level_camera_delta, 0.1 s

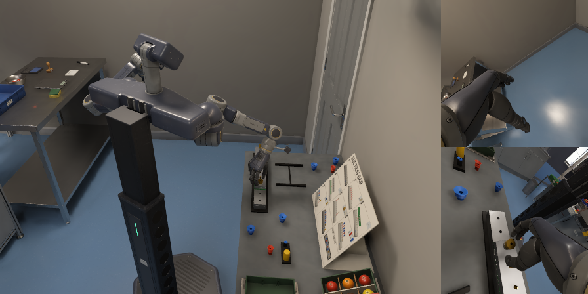R 166 1089 1317, 1 100 1, -68 1 -73, 45, tips 14 17 124, 24 77 125, 6 77 125, -10 41 63, -22 39 59. L -399 839 1808, 0 100 0, -1 0 -100, 96, tips 15 12 123, 21 -106 124, 4 -106 125, -13 -107 122, -28 -104 102. Base. Camera 2023, -1 56 83, 100 2 0

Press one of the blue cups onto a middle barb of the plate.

R503482502500496500499t501500500i500500499m500499500r500500502l500500501 L500500500500500500500 B500500500
